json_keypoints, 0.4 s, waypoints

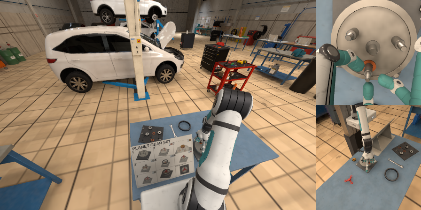R 438 -312 70, 0 -4 -100, 69 73 -3, 32, tips 0 -24 133, 111 -36 131, 14 19 133, -14 19 133, -109 -35 133. Base. Camera 26 165 883, 76 -18 -63, -23 -97 0
{"arm": {"points": [438.0, -306.6, 189.5, 420.0, -330.7, 70.4, 455.5, -293.1, 68.7], "thumb": [0.0, -23.7, 132.6], "index": [111.3, -36.2, 130.6], "middle": [13.9, 19.3, 132.8], "ring": [-14.2, 19.4, 132.9], "little": [-108.8, -35.4, 132.8]}, "base": [0.0, 0.0, 0.000]}

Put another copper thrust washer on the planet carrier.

{"arm": {"points": [437.0, -313.4, 216.9, 419.3, -332.1, 96.9, 454.9, -294.4, 97.0], "index": [113.3, -36.2, 128.6], "middle": [14.1, 19.3, 132.8], "ring": [-14.3, 19.5, 132.9], "little": [-113.4, -36.4, 128.4]}, "base": [-0.1, 0.0, 0.000]}
